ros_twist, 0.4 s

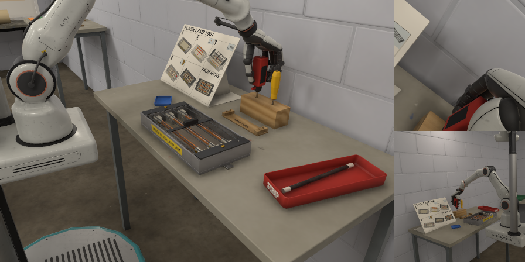R 806 -51 139, 2 -4 -100, 99 12 2, 36, tips 22 37 177, 29 94 178, 6 94 178, -18 88 173, -39 91 155. Base. Camera 78 -965 506, 41 79 -46, 89 -46 0

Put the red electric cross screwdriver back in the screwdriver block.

twist: {linear: {x: 0.001, y: -0.003, z: 0.008}, angular: {x: 0.00, y: 0.00, z: 0.00}}
gripper: {position: 0.038}
thumb: {thumb_x: -0.002, thumb_y: -0.079, thumb_z: 0.023}
index: {index_x: 0.003, index_y: 0.050, index_z: 0.012}
middle: {middle_x: 0.000, middle_y: 0.031, middle_z: 0.009}
ring: {ring_x: 0.000, ring_y: 0.004, ring_z: 0.000}
little: {little_x: 0.000, little_y: 0.004, little_z: 0.000}
cmd_vel: {linear: {x: 0.000, y: 0.000}, angular: {z: 0.000}}
